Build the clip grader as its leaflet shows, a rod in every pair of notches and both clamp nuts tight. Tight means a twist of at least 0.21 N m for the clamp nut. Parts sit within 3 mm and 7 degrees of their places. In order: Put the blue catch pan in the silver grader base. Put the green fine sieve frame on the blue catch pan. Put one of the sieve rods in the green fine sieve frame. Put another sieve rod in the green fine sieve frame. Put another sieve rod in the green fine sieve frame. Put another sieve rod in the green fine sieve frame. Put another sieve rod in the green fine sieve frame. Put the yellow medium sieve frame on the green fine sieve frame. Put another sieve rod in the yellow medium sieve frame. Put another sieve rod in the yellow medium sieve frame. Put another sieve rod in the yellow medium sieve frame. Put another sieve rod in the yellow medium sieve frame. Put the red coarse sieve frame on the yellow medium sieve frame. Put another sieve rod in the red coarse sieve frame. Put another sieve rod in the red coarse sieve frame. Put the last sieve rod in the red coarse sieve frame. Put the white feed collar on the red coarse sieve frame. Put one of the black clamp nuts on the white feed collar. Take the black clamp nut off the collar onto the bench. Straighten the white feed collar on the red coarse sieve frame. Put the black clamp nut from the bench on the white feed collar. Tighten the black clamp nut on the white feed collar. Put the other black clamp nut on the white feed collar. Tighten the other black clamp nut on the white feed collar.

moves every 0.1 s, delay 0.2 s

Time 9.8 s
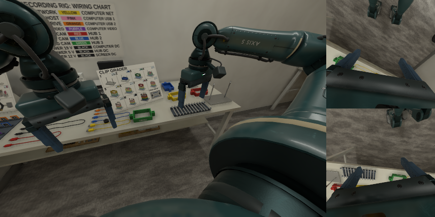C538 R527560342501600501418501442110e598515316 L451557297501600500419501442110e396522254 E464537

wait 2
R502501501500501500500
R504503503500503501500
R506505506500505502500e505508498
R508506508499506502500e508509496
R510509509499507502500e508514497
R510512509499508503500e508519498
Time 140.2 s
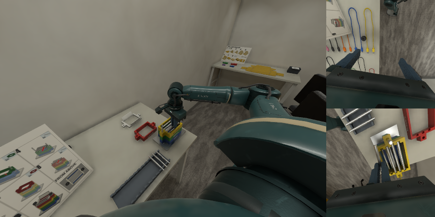C538 R516612362505600502431502573007e584552333 L391592183499600501558501419110e437542125 E464537

hold
R500501500
hold
hold
hold
hold
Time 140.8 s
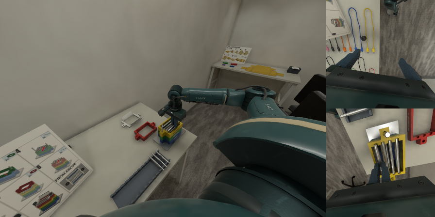C538 R516616365505600503427502568007e583553333 L391592183499600501558501419110e437542125 E464537

hold
R500503500
R501507501
R501508500
R500506499500501501500
R499503499
R499502499499500501500
R499501499498500502500
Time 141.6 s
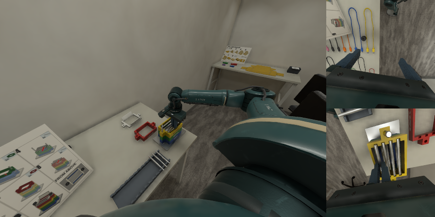C538 R516619365504600503428501569007e584554333 L391592183499600501558501419110e437542125 E464537

R500501500497500503500
hold
hold
R500501500500500500514
R500501500500500500507
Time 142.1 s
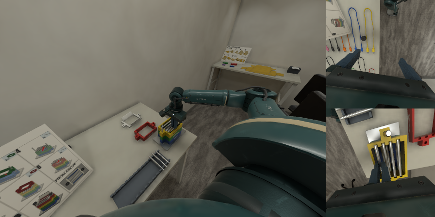C538 R516619365501600500427501569007e584554333 L391592183499600501558501419110e437542125 E464537

hold
hold
R500500500
R500497500
R500492500
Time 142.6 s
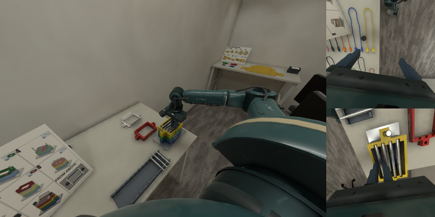C538 R516619365501600500427501569014e584554333 L391592183499600501558501419110e437542125 E464537

R499490500
R499492500
R500496500
hold
hold
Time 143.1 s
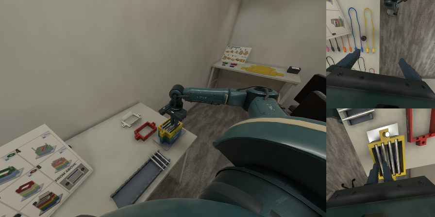C538 R516615365501600500427501569014e585553333 L391592183499600501558501419110e437542125 E464537

R492498505500500500540
R482496511500500500540
R471494516500499500540
R463492519500499500540e464502517
R458493518500499500540
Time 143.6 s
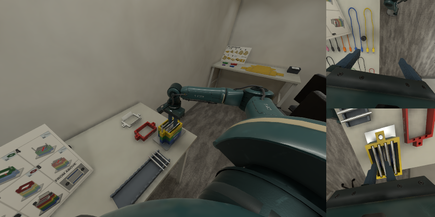C538 R511614368501600500427501569033e577554336 L391592183499600501558501419110e436542125 E464537

R456495516500499500540
R454499511500499500540
R452503506500499500540
R452510499500499500537
R455517493501499500500
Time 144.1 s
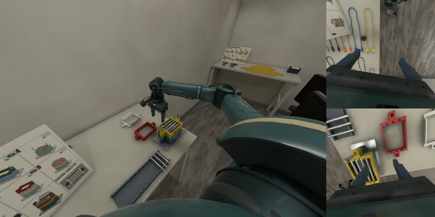C538 R484612377502600499426502567082e553556344 L391592183499600501558501419110e437542125 E464537

R463524490
R473528489500499501500
R487524493
R496518497
R500509499
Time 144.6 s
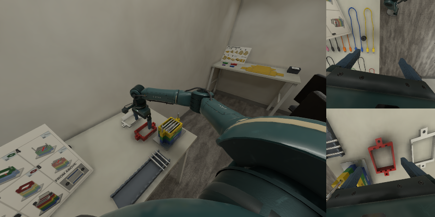C538 R467623373501600499425502566110e537562343 L391592183499600501558501419110e437542125 E464537

hold
hold
hold
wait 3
R500511502
R499522504
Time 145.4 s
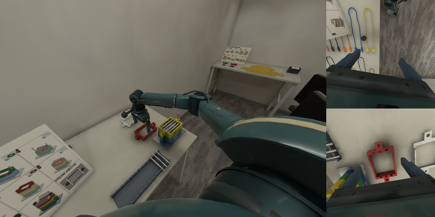C538 R467627372501600499425501566110e537563343 L391592183499600501558501419110e437542125 E464537

R499528503500499499500
R499528502
R500524501501500500500
R500516501
R501508501
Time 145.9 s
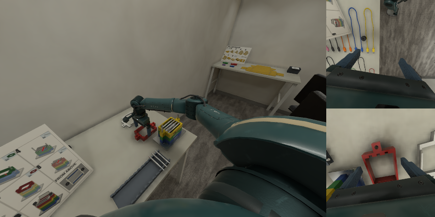C538 R467639373502600499424502565110e533568340 L391592183499600501558501419110e437542125 E464537

hold
hold
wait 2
R500500500500500500465
hold
hold
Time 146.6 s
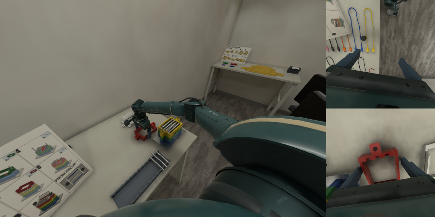C538 R467642374502600500425502566106e533569340 L391592183499600501558501419110e437542125 E464537

hold
hold
hold
R499496500
R499489500
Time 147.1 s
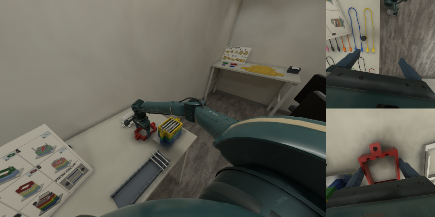C538 R467642374502600500425502566091e533569340 L391592183499600501558501419110e437542125 E464537

R500481500
R501475500
R501475500
R500481500
R501490499
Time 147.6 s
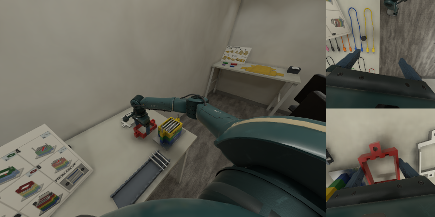C538 R467631374501600500425501566091e535565342 L391592183499600501558501419110e437542125 E464537

hold
hold
hold
hold
R504489500
R509477501
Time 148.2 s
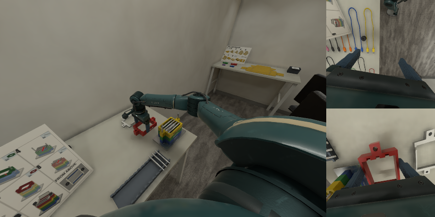C538 R467629373502600499425502566091e536564342 L391592183499600501558501419110e437542125 E464537

R517466502
R523459501499501500500
R528456500
R533456498
R537461496500501500500
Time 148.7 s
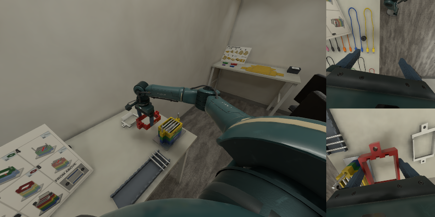C538 R479609374501600499425501566091e547556344 L391592183500600501558501419110e437542125 E464537

R541466493
R544472489499501500500
R546479486
R546493485
R542506485499501500500
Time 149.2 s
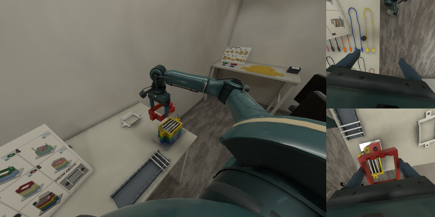C538 R499594369501600499426501567091e570549341 L391592183500600501558501419110e437542125 E464537

R528514489
R513515495
R504510498500500499500
hold
R500500500
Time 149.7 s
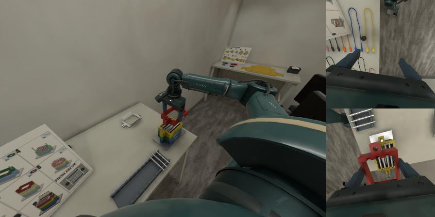C538 R512599364501600499427502568091e582549335 L391592183499600501558501419110e437542125 E464537

hold
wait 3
R495501502
R491503503
R489503504
R490503504
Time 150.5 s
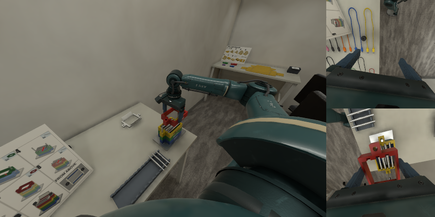C538 R511599365501600499427502568091e580550336 L391592183499600501558501419110e436542125 E464537

R493503502
R497504500
R499504499
R499504498
R499504498
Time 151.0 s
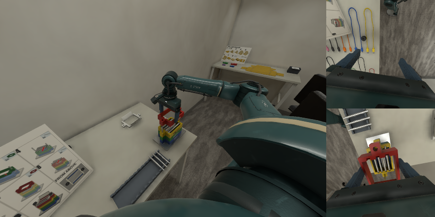C538 R507602366501600499427502568091e577551337 L391592183499600501558501419110e437542125 E464537

R499504499
hold
hold
R500500500
hold
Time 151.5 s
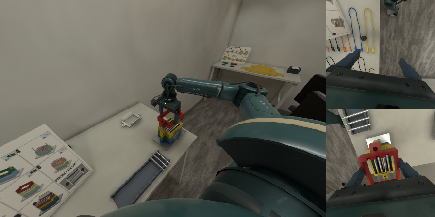C538 R507603365501600499427502568091e577551337 L391592183499600501558501419110e437542125 E464537

R500501500
R500508500
R500517499
R500523499
R500526500
R500520500
R499512500
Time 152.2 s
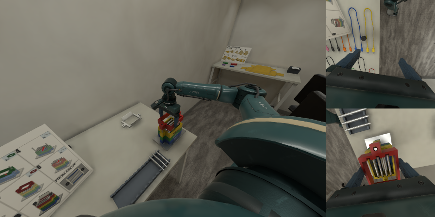C538 R507611365501600499427502568091e577554337 L391592183499600501558501419110e437542125 E464537

R499505500
hold
hold
R500501499500500500519
hold
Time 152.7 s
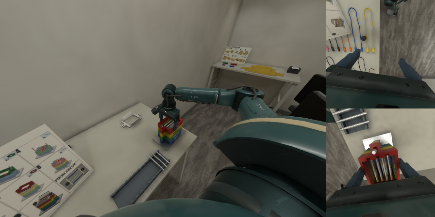C538 R507616365501600499427501568093e577555337 L391592183499600501558501419110e436542125 E464537

hold
hold
R500497500
R500491500
R500487500
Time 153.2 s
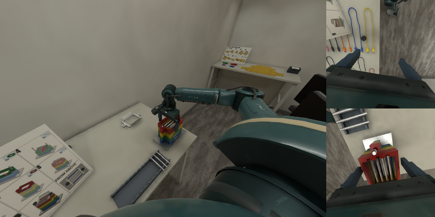C538 R507616365501600499427501568110e577555336 L391592183499600501558501419110e437542125 E464537

R500488500
R499491500
hold
hold
hold
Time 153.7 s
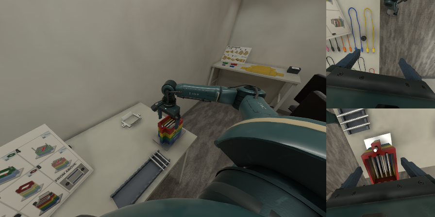C538 R507611365501600499427501568110e577554337 L391592183499600501558501419110e437542125 E464537

hold
R502492493500506500460
R504483484500512500460
R504474473500521500460
R501471464500528500460
R494478456500531499460
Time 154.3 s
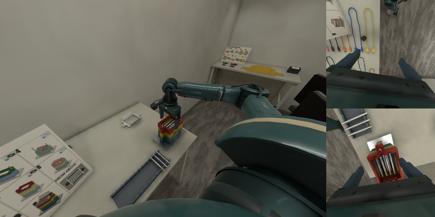C538 R508604358500600499440501580092e580551335 L391592183499600501558501419110e437542125 E464537

R487490453500531499460e492497505
R481503454500532500460
R477514456499533500460
R477526462499532500460
R478536468500532500466
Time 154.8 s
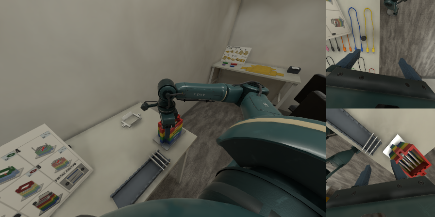C538 R501601334500600499496501600047e575552338 L391592183499600501558501419110e436542125 E464537

R483542477500532500500
R487547484499532500500
R492549492500531501500
R496547498500528501500
R499536500500519500500
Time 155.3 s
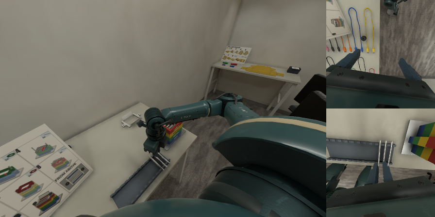C538 R493624322500600499552501585013e564565339 L391592183499600501558501419110e437542125 E464537

R500523500500510500500
R500511500
hold
hold
hold
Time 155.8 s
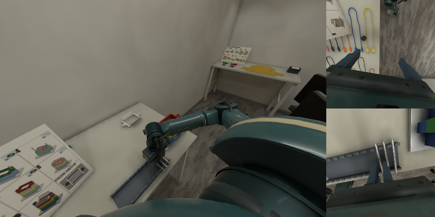C538 R493635321500600499568501574013e564571337 L391592183499600501558501419110e437542125 E464537

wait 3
R499506500
R498511500500501500500
R498512500
R498510500
hold
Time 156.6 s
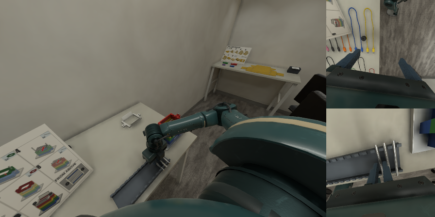C538 R492639322500600499568501573013e563572336 L391592183499600501558501419110e437542125 E464537

hold
R500500500
hold
R500500500500500500487
hold
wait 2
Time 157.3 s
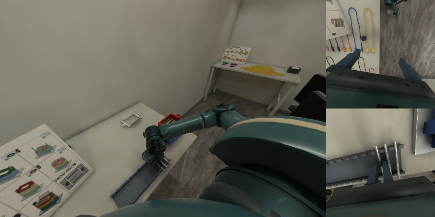C538 R492640321499600499568501573008e563573336 L391592183499600501558501419110e437542125 E464537

R500499500
R500490501
R500479503500502500500
R499466509500512500500e502484506
R498458516500523499500
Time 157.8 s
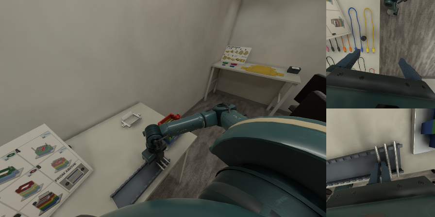C538 R492636322499600499569501572007e563571337 L391592183499600501558501419110e437542125 E464537

R497456523499529499500
R497457528499531499500
R498459532499532500500
R500462534499532500500
R504466538499531500500
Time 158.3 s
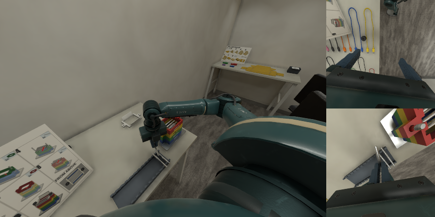C538 R491613334499600498596502527007e564562340 L391592183499600501558501419110e437542125 E464537

R507469542499531500500
R511476543499531500500
R517483543499531500500
R524492542499531500500
R528500540500531500500
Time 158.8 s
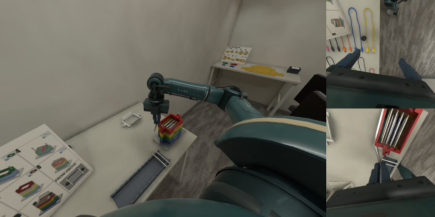C538 R495598355497600496595502469007e567556341 L391592183499600501558501419110e437542125 E464537

R526515530500526500500
R521526520500520500500
R512526510500511500500
R504518503
R500510500
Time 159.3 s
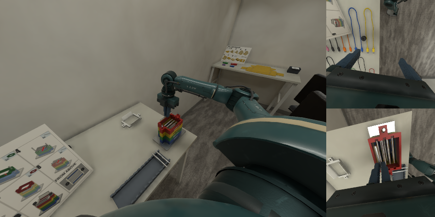C538 R506606369495600497574501432007e574557338 L391592183499600501558501419110e436542125 E464537

hold
R500500499500500500500
hold
hold
hold
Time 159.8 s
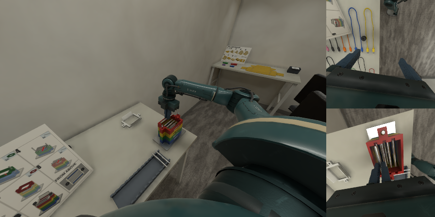C538 R507608369495600497573501432007e574558337 L391592183499600501558501419110e437542125 E464537

hold
R501504501500501500500
R501508502
R501508502
R500506502
R501503502501500500500
R501501502502500499500
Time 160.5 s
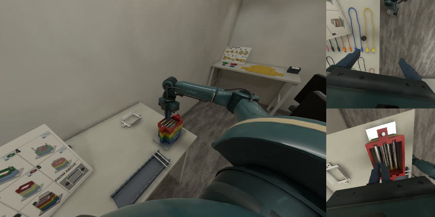C538 R507611370495600497573501431007e574558337 L391592183499600501558501419110e437542125 E464537

R500502501503500498500
R499503500503500497500
R499503500
R500503500
R500503500
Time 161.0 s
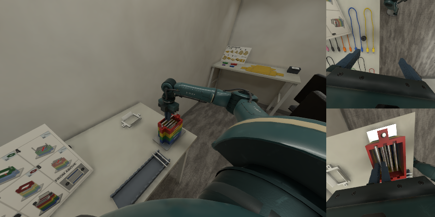C538 R507612371499600501573501432007e574559337 L391592183499600501558501419110e437542125 E464537

hold
hold
R500500500500500500515
R500500500500500500507
hold
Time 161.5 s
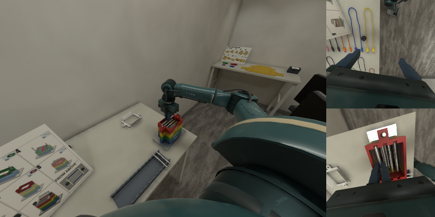C538 R507613370498600501573502432013e574559337 L391592183499600501558501419110e437542125 E464537

hold
R499499501
R500490499
R500479496500498500500
R500471483500488500500
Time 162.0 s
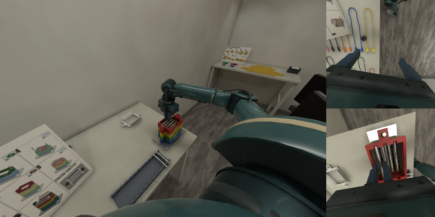C538 R507610370499600501573502432014e574558337 L391592183499600501558501419110e437542125 E464537

R500469467500476500500e510486498
R500479457500469500500e513488496
R498494453500466500500
R495508451500465499500
R492518452499465499500
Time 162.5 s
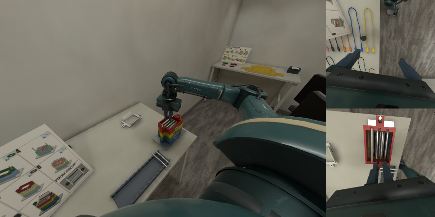C538 R507600353498600501595502469014e579553336 L391592183499600501558501419110e437542125 E464537

R489528457499465500500
R486535463499465500500
R484539469499465500500
R483541473500466500500
R484541479500468500500
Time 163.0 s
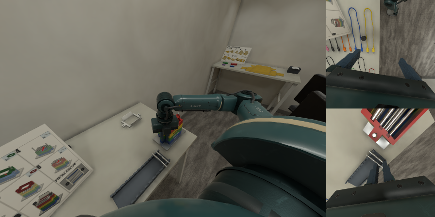C538 R501615332499600499594501534014e575561336 L391592183499600501558501419110e436542125 E464537

R486539485500471500500
R492532491500479500500
R498522496500488501500
R500510499500495501500
hold
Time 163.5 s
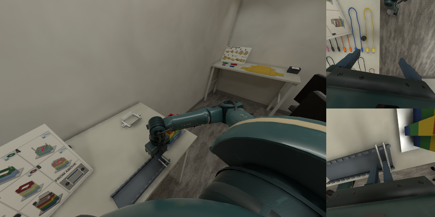C538 R496634326499600499569501572014e568570336 L391592183499600501558501419110e437542125 E464537

R500500500500500500500
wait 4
R501507500
R501513500
R501515500e499501500
R501512500e499501500
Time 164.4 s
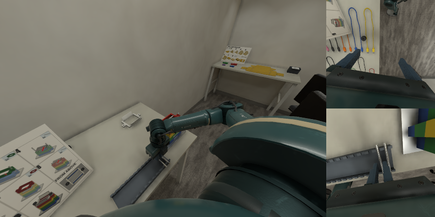C538 R496637326499600499568501573014e568571335 L391592183499600501558501419110e437542125 E464537

R500506500
R500502500
hold
hold
R500500500500500500486
hold
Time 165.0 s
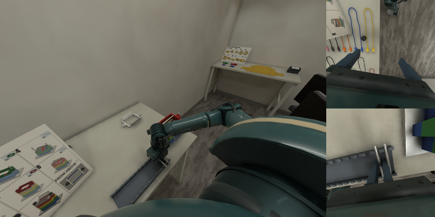C538 R496641326499600499568501573014e568571335 L391592183499600501558501419110e437542125 E464537

hold
hold
R500494500500499500500
R500483500500496500500
R501470503500488499500
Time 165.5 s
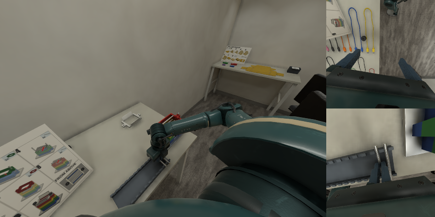C538 R496640326499600499568501573007e568571335 L391592183499600501558501419110e437542125 E464537

R504459508499477499500
R508453515499470499500
R511453522499468499500
R513455527499468499500
R515459531500468499500
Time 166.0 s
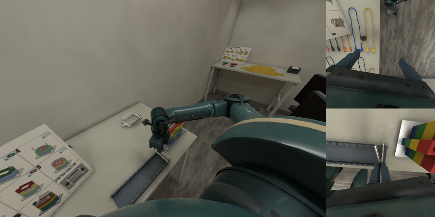C538 R499618333501600498531501595007e572560338 L391592183499600501558501419110e437542125 E464537

R517464536500467498500
R518469540500467498500
R517476544500467499500
R516483548501467499500
R513498545501468499500
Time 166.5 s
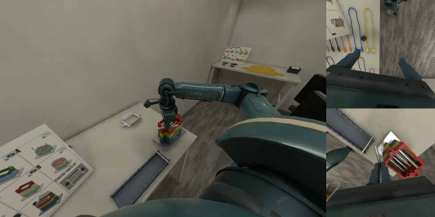C538 R507599353504600499471502596007e579550337 L391592183499600501558501419110e437542125 E464537

R508517537501469499500
R504526525501475499500
R501525512501483499500
R500517503501491500500
R499507500
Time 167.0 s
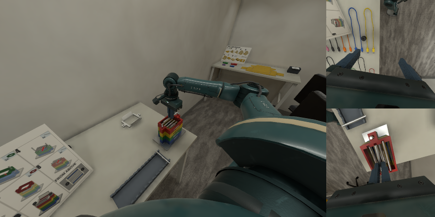C538 R511607370505600502428502569007e578552337 L391592183499600501558501419110e437542125 E464537

hold
hold
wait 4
R502504501
R504508502
R504508501
